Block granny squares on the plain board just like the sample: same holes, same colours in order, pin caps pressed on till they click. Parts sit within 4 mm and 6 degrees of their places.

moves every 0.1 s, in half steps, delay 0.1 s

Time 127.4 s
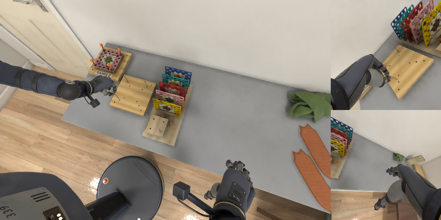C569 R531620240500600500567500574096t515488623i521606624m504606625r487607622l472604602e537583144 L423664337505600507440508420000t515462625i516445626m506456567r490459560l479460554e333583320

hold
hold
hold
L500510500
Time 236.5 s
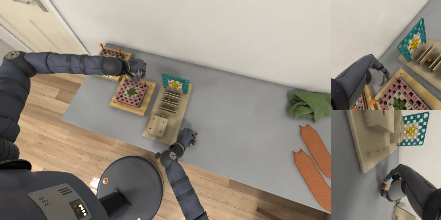C569 R524692282570571501498500600013t515528624i515567625m507544567r490542560l479540554e524646185 L461662358502600503440504420000t514458624i517449625m507455563r490457556l478458551e364603334

R479458497t500498500m499501503r500498503l500499503
R479454497500502500500i500501501m499501504r500498503l500499504e508490509
R483440499501506504500r500499503
R487422501502510511500t500499500m500500502
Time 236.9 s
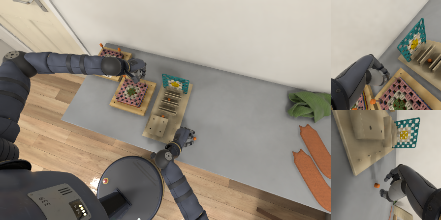C569 R520684282570571501499500600015t515526624i515568625m506544570r490540563l479539558e525645186 L460662358502600503440504420000t514458624i517449625m507455563r490457556l478458551e364603334

R502408490506514519500m500500502r500500502l500500501
R522406473508518525500m500500502
R546426447508522527500m500500502
R563450426508524530500e534460423
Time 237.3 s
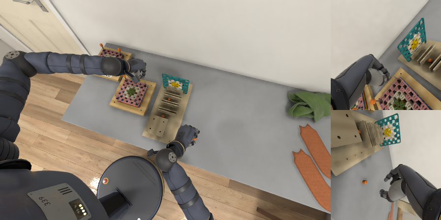C569 R522665278558581498511495599016t515526624i515569626m506544572r490540565l478539559e528641186 L460662358502600503440504420000t514458624i517449625m507455563r490457556l478458551e364603334

R570468416508526530500m500500501e532452403
R570472413508524530500m500499501
R571470411508524530500
R573468410509524529500
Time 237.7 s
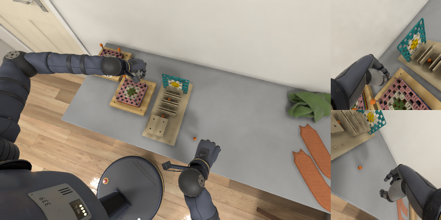C569 R536658259538592494529494595016t515526624i515569626m506544574r490540566l478539559e534631166 L461662358502600503440504420000t514458624i517449626m507455563r490457556l478458551e364603334

R571466411508524527500
R571468414506522529500
R567472421508522527500
R560476429508520525500
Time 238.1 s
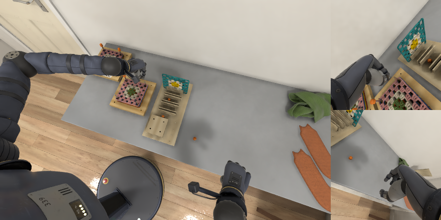C569 R550652240517599496546496588015t515526624i515568626m506543574r490540566l478539559e534614143 L461662358502600503440504420000t514458624i517449625m507455563r490457556l478458551e364603334

R549482441506516522500
R539486453504512517500
R528490465504508510500
R519492476502506506500
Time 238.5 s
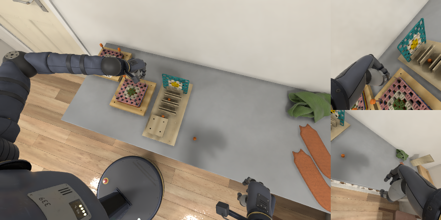C569 R560648228502600500557499582015t515526624i515568626m506543574r490540566l478539559e530594129 L461662358502600503440504420000t514458624i517449625m507455563r490457556l478458551e364603334

R508496488
R502498496
hold
hold
L517500480t503486495i503515494m500500501r500500501l500501501
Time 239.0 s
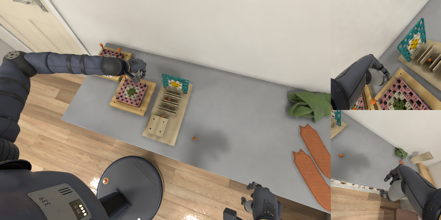C569 R561647226500600500558500582015t515526624i515568626m506543574r490540566l478539559e529591128 L461662358502600503440504420000t514458624i517449625m507455563r490457556l478458551e364603334

L536500456t502499498i501502498m500501505r500501504l501502502
L563500429498500501500t501514500i498486500m500501509r500502509l501501505
L583502412t500519500i494478500m500499508r500501506l501501505e587516506
L592506402498502501500t500517501i497483500m500500506r500501503l500501504e603518500
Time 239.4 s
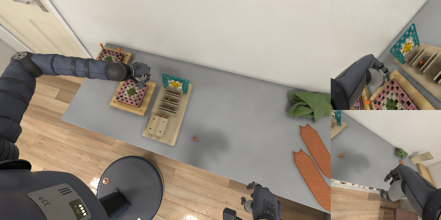C569 R560647226500600500558500582015t515526624i515568626m506543574r490540566l478539559e529591128 L468662349502600502440503420000t515460623i518447625m507456567r490458560l478460553e371605335

L592506399m500501503r500500502l500500502e610520492
L590506396m500501502l500500502e613520484
L588506394500502500500e614518475
L588504394498502501500r500500502l500500502e611516467
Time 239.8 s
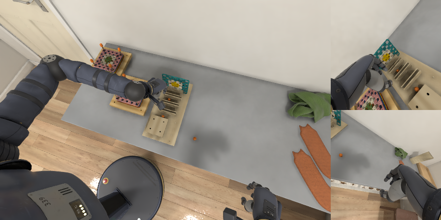C569 R561647226500600500558500582015t515526624i515568626m506543574r490540566l478539559e529591128 L489664324501600501439502421018t515477624i515430625m507457574r490459564l478460558e400610332

L587504398r500501501e611516457
L586502401498502501500r500501501e609512448
L585498402l501501501e605506441
L589498404500502500500e604500431
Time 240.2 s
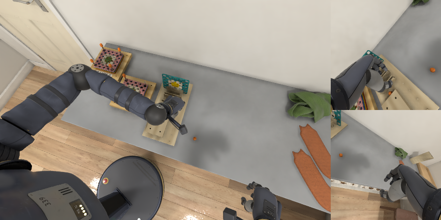C569 R561647226500600500558500582015t515526624i515568626m506543574r490540566l478539559e529592128 L506664305500600501438501421019t515477624i515430625m507457574r490460566l478460559e418613324

L590504409500502500500
L573526429
L550552454
R498500501 L524566479
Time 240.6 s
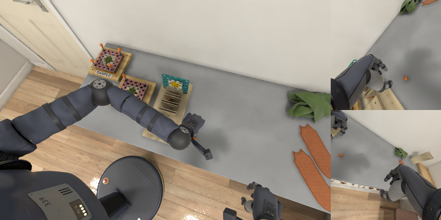C569 R561647226500600500558500582015t515526624i515568626m506543574r490540566l478539559e529592128 L525668285499600500437500422019t515477624i515430625m507457574r490460566l479461560e440616305

L505564496
L497552503
L498534501
L500516500e500504497
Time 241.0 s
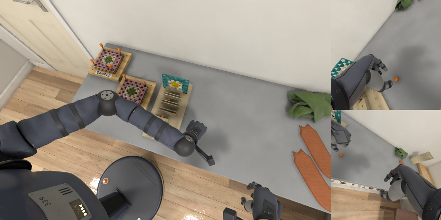C569 R561647226500600500558500582015t515526624i515568626m506543574r490540566l478539559e529592128 L527680283500600500437500422019t515477624i515430625m507457574r490460566l479461560e440621302

L500506500e501496502
hold
hold
hold
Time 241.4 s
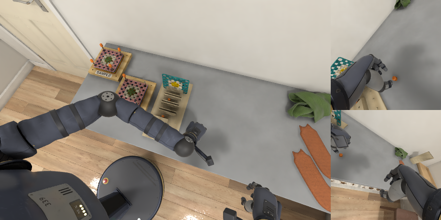C569 R561647226500600500558500582015t515526624i515568626m506543574r490540566l478539559e529592128 L527681283500600500437500422019t515477624i515430625m507457574r490460566l479461560e440621302

hold
L497518500
L496536498
L499546498e494530484
L502542499e493536480
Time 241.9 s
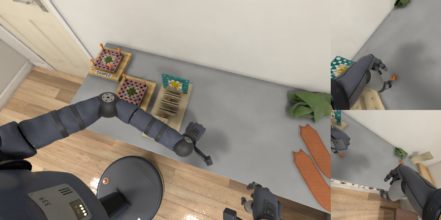C569 R561647226500600500558500582015t515526624i515568626m506543574r490540566l478539559e529592128 L526685283500600500437500422019t515477624i515430625m507457574r490460566l479461560e440623301

L500534497e494528484
L500524497e496516490
L499510498500500500500
hold
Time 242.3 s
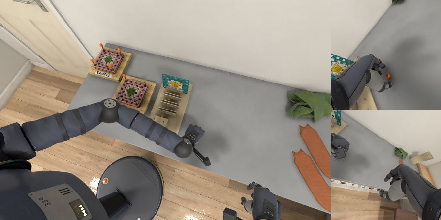C569 R561647226500600500558500582015t515526624i515568626m506543574r490540566l478539559e529591128 L527693283500600500437500422019t515477624i515430625m507457574r490460566l479461560e439629297

hold
hold
L498500501
L497500503
hold
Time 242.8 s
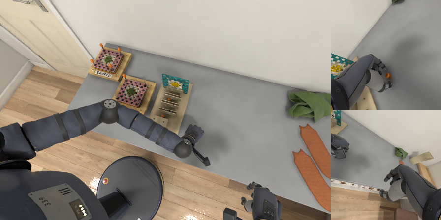C569 R561647226500600500558500582015t515526624i515568626m506543574r490540566l478539559e529591128 L526693283500600500437500422019t515477624i515430625m507457574r490460566l479461560e438629298

hold
hold
Lt500495500i499504500
hold
Lt500495500i500504500
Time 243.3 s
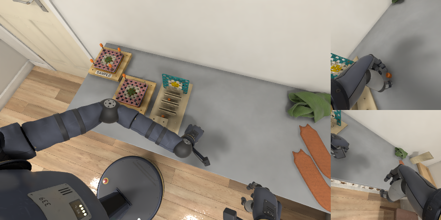C569 R561647226500600500558500582015t515526624i515568626m506543574r490540566l478539559e529591128 L526693283500600500437500422014t515474624i515432625m507457574r490460566l479461560e438629298

Lt500495500i500505500
Lt500496500
Lt500496500i500505500
Lt500496500i501505500
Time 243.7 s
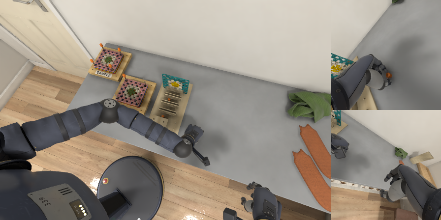C569 R561647226500600500558500582015t515526624i515568626m506543574r490540566l478539559e529591128 L526693283500600500437500422007t515469624i515437625m507457574r490460566l479461560e438629298

Lt500496500i501505500
Lt500495500i501505500
Lt500497499i500503499
Lt501493497i501507497m500500498r500499498l500500498
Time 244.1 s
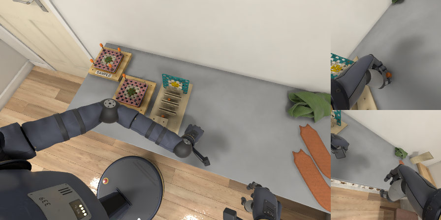C569 R561647226500600500558500582015t515526624i515568626m506543574r490540566l478539559e529591128 L526693283500600500437500422004t515467625i516440626m507456574r490460566l479461560e438629298

Lt501489496i502511496m500500497r500500497
Ll501500497
Lm500500497r500500497
Lm500500497r500500497l501499497
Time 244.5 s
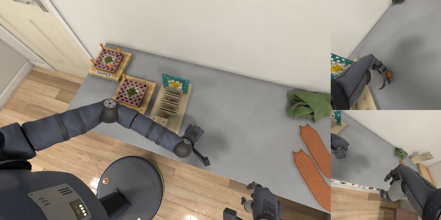C569 R561647226500600500558500582015t515526624i515568626m506543574r490540566l478539559e529591128 L526693283500600500437500422002t515466624i516441625m507456571r490460563l479461557e438629298

Lm500500497
Lm500500497r500500497l500500498
Lt500495498i500505498m500500499r500500499
Lt500499500i500500501m500500502r500500501l500501501
Lt500502500i500498500m500500502
